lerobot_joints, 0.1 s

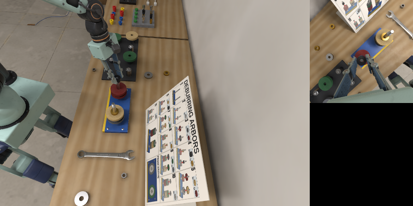R joints -20 12 30 119 -26 47 82, 365 267 165, 24 -7 -97, -26 -96 0, 32. Torso joints 330. Base. Camera 600 -221 758, -6 56 -83, 97 23 9
{"j1.pos": -20.2, "j2.pos": 12.0, "j3.pos": 29.5, "j4.pos": 119.0, "j5.pos": -26.4, "j6.pos": 47.1, "j7.pos": 81.7, "grip.pos": 23, "t1.pos": 329.6, "forward.pos": 0.0, "left.pos": 0.0, "turn_left.pos": 0.0}

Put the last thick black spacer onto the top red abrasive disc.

{"j1.pos": -19.8, "j2.pos": 15.1, "j3.pos": 30.5, "j4.pos": 120.9, "j5.pos": -30.8, "j6.pos": 43.7, "j7.pos": 86.4, "grip.pos": 16, "t1.pos": 329.4, "forward.pos": 0.0, "left.pos": 0.0, "turn_left.pos": 0.0}
